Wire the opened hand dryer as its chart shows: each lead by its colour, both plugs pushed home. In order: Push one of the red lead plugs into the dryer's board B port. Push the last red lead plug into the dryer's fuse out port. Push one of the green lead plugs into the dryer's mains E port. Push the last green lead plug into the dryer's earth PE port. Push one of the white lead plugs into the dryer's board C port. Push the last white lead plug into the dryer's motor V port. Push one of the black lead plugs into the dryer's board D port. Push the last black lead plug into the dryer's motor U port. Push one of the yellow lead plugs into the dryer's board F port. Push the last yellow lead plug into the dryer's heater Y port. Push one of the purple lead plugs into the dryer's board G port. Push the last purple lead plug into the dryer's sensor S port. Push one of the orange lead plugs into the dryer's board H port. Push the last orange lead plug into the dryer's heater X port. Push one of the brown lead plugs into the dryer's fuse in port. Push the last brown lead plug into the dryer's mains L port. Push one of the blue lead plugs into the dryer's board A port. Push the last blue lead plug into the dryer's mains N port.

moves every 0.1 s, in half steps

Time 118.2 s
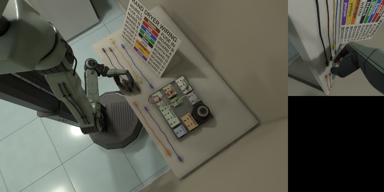C573 R452782348546552428584500554010t520536649i521576650m508553589r487548580e413738286

hold
hold
R500518496
R499536494501498502500
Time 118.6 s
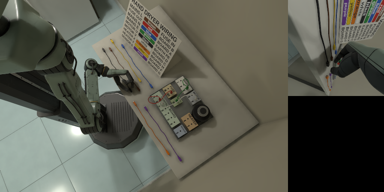C573 R452783348546553429584500554010t520536649i521576650m508553589r487548580e413738285

R498534497
R499524498t500502500i500499500
R500514500t499505500i500496500
Rt499505500
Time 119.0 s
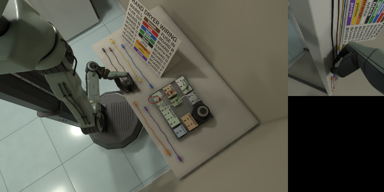C573 R452789347547553429584500555008t519538649i521576650m508553589r487548580e413738285

R498502501500500500500t500505500i501496500
Rt500505500i501494500
Rt500505500i501493500
Rt500505500i501492500
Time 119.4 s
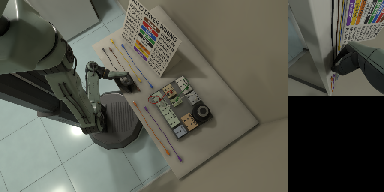C573 R452789347547553429584499555002t519543649i521575651m508553589r487548580e414738286

Rt500505500i501490499
Rt501506498i502489497
Rt502518493i504477491m500500497r500501497
Rt504530486i507466484m500500496r500500496
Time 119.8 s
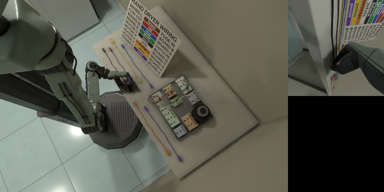C573 R452789347547553429584499555000t519546649i521572652m508553589r487548579e414738286

Rt504533484i507463482
Rt504532485i507463482m500500496r500500496
Rm500500496
Rr500500497
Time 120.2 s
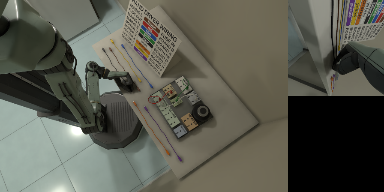C573 R452789347547553429584499555000t519548648i521572651m508553583r487548574e414738286

R499500498t505531486m500500496r500501497
R499484498
R500460500500500500500m500500496r500501497
R510430501500502493500t505525489i505469487m500500497r500501497
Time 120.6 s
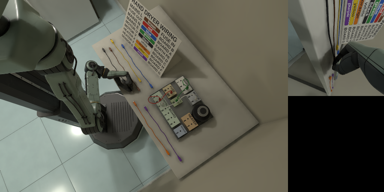C573 R452785347547553429584499555000t518548648i522571651m508553579r487549571e414737285

R523406500499506484500t504518493i503477491m500500497r500501497
R536390497499512475500t504517494i503477492m500501497r500501497
R540378492499516468500t505521492i505475490r500501498
R536370482497520464500t505525490i505471488r500502499
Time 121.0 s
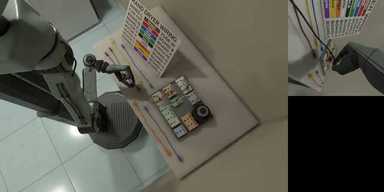C573 R458764347549547427586488550000t519546648i521571651m508554576r486551568e409738286

R531368474494524464500t505529488i505469486r500501500
R524372466494528464500t506532486i502466484
R516380462494532464500t507533485i503465483
R510388459493534466500t509533485
